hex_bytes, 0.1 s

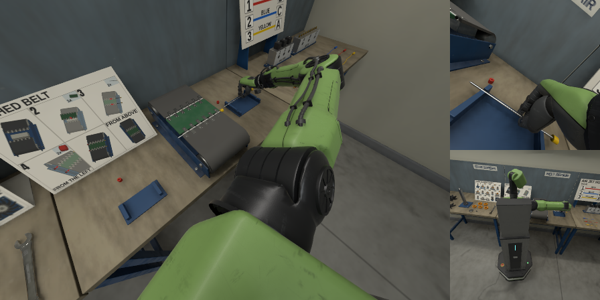R 93 523 719, -18 96 19, -66 -26 70, 1, tips 15 37 124, 24 52 126, 6 53 126, -10 40 65. Base. Head -56 56. Camera 554, 0 83 56, 100 0 0

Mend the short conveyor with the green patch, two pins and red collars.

800800800800800800FFF8008008008008008008008008008007FF7EB800800800800800
